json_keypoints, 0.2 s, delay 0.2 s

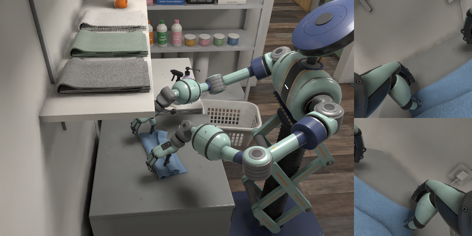R 740 -56 51, 13 4 -99, 95 27 14, 55, tips 15 12 124, 21 82 125, 4 82 125, -12 83 121. L 683 155 50, 13 4 -99, -95 -28 -14, 46, tips 15 -16 124, 21 -77 125, 4 -77 125, -13 -78 121. Camera 721 1072 1036, -9 -78 -62, -99 10 2
{"right": {"points": [724.8, -60.4, 169.6, 704.6, -65.7, 45.6, 776.3, -45.7, 55.8], "thumb": [15.1, 11.8, 124.5], "index": [20.9, 81.8, 125.4], "middle": [4.0, 82.1, 125.4], "ring": [-12.2, 82.9, 121.4]}, "left": {"points": [667.0, 150.7, 168.9, 651.5, 145.9, 45.4, 714.5, 164.2, 54.6], "thumb": [15.0, -16.2, 124.2], "index": [20.6, -77.5, 125.1], "middle": [4.0, -77.5, 125.2], "ring": [-12.7, -78.0, 121.4]}}

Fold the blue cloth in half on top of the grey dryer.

{"right": {"points": [725.3, -60.3, 145.7, 705.2, -65.7, 21.6, 777.1, -45.7, 32.0], "thumb": [15.1, 11.7, 124.5], "index": [20.9, 82.0, 125.4], "ring": [-12.3, 82.8, 121.4]}, "left": {"points": [666.9, 150.9, 145.5, 651.5, 146.0, 22.0, 714.6, 164.4, 31.2], "thumb": [15.1, -16.7, 124.3], "index": [20.6, -77.9, 125.1], "middle": [4.0, -77.7, 125.3], "ring": [-12.7, -77.8, 121.4]}}
